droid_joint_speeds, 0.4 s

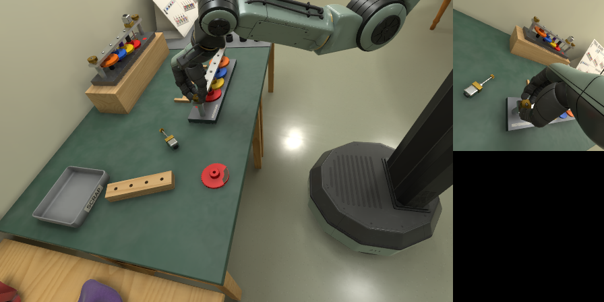R joints -25 27 86 -30 -90 51, 695 183 919, 1 2 -100, 85 -53 0, 18, tips 19 34 148, 31 71 150, 8 72 150, -13 52 67. Torso joints 678. Base. Camera 448 664 1310, 24 -58 -78, -97 -20 -15

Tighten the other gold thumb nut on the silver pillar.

[-0.12, 0.45, -0.78, -0.33, -0.62, 1.46, 0.97, 0.000, 0.000, 0.000, 0.000, 0.000, 0.000, 0.000, 0.000, 0.000, 0.000, 0.000, 0.000, 0.000, 0.000, 0.000, 0.000]
